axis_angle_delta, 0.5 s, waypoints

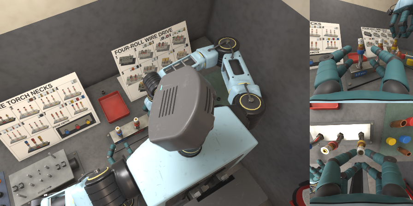R 336 -54 177, 1 0 -100, -3 -100 0, 13, tips 18 -15 130, 19 14 130, -19 6 130, -19 -5 130. L 290 151 120, 90 -38 22, -39 -92 0, 42, tips 19 29 131, 19 -30 132, -19 -29 131, -19 29 131. Base. Camera -88 165 1079, 45 -23 -86, -49 -87 -2

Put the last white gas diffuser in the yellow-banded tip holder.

right position: 0.0 0.0 -0.5; gripper: 0.0; thumb: 0.0 0.8 -0.2; index: 0.0 -1.3 -0.5; middle: 0.0 -1.2 -0.6; ring: 0.0 1.1 -0.6
left position: 0.0 0.0 0.0; gripper: 4.2; thumb: 0.0 0.0 0.0; index: 0.0 0.0 0.0; middle: 0.0 0.0 0.0; ring: 0.0 0.0 0.0
base: 0.0 0.0 0.0
